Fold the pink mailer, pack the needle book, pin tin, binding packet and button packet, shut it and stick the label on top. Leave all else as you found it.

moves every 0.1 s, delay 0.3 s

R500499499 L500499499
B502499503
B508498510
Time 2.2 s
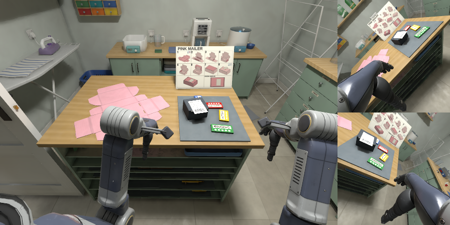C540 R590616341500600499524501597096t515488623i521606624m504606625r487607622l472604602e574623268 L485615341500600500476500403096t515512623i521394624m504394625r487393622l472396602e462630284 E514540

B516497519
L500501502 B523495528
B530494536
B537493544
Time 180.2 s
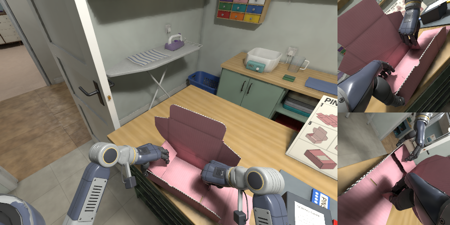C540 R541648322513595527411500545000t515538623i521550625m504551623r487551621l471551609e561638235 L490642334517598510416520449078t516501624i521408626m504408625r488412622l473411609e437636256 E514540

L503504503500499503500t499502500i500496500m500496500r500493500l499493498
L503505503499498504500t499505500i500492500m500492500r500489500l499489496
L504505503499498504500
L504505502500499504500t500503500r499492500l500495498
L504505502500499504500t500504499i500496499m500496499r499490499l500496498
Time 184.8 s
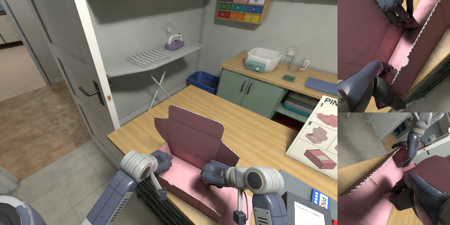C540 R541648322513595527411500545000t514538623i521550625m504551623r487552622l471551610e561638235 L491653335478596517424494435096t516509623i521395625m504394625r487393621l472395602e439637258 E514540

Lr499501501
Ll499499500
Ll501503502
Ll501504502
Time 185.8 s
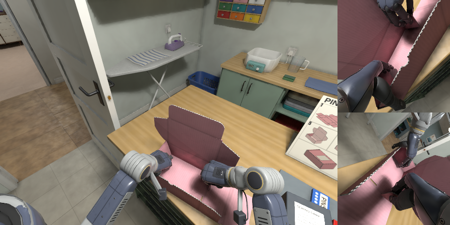C540 R541648322513595527411500545000t514538623i521550625m504551623r487552622l471551610e561638235 L491653335478596518424494435096t515508623i521395625m504394625r488393622l472395602e439637258 E514540

hold
Lr499500500
hold
Ll498498499
hold
Ll498497499
Ll498497498
Lr500500501
Ll498499500
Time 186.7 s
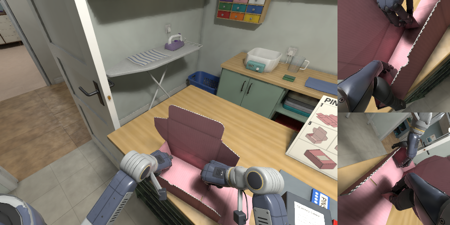C540 R541648322513595527411500545000t514538623i521550625m504551623r487552622l471551610e561638235 L491653335478596518424494435096t516508623i521395625m504394625r487393622l473397603e439637258 E514540

hold
L500501501l499501501
L499501502r500501500
L497501503t499500500r500501499l499500500
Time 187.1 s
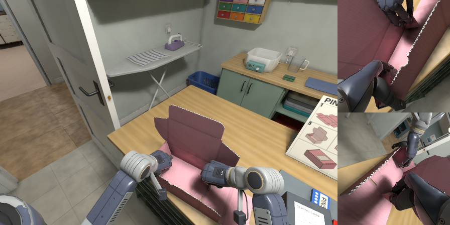C540 R541648322513595527411500545000t514538623i521550625m504551623r487552622l471551610e561638235 L491653335478596517424494435096t516508623i521395625m504394625r488393622l471395602e439637258 E514540

L496501503
L496502503l498501500
L495502504r499500500
L495501504
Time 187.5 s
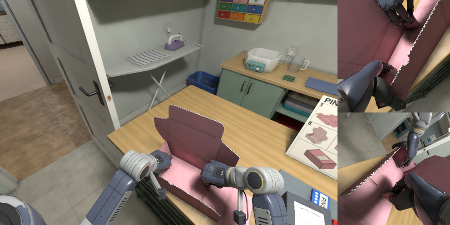C540 R541648322513595527411500545000t514538623i521550625m504551623r487552622l471551610e561638235 L490653336478596518424494435096t516509623i521395625m504394625r488393621l473395602e438637258 E514540

L495501504l496500500
L495502503
L495502503l494500500
hold
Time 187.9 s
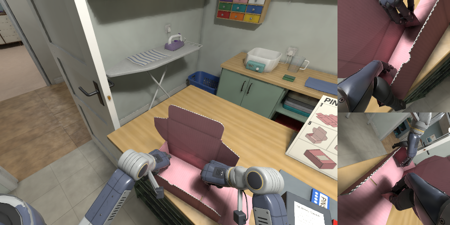C540 R541648322513595527411500545000t514538623i521550625m504551623r487552622l471551610e560638235 L489653336478596518424494436096t515509623i521395625m504394625r488393621l474396602e438636258 E514540

L496501503
Ll493500500
hold
Ll492500500
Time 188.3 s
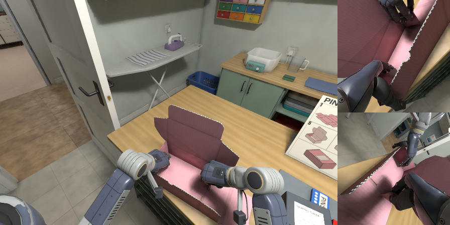C540 R541648322513595527411500545000t514538623i521550625m504551623r487552622l471551610e560638235 L489653337478596518423494436096t515509623i521395625m504394625r488393621l475395602e437636258 E514540

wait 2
Ll492499500
Lt500499501l491499500
Ll491500500
Lt500502501l492502501
Lt500503500
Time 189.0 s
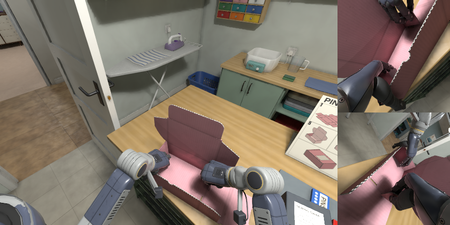C540 R541648322513595527411500545000t514538623i521550625m504551623r487552622l471551610e560638235 L489653337478596518423494436096t515509623i521395625m504394625r487393621l473393601e437636258 E514540

L496500503500497500500t500504500l492502501
Ll492504502
Ll492505503
L498500502
L500500501l493506504
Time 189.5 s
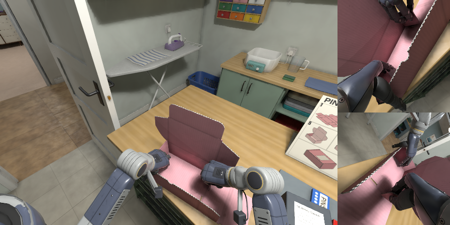C540 R541648322513595527411500545000t514538623i521550625m504551623r487552622l471551610e560638235 L488653337477596518423494436096t515513623i521395625m504394625r487393621l472392599e437636258 E514540

L502500500l493506504
L503500499l494506504
L504500497l494506503
L505499497l494507503
R503511499 L504500498l496506502
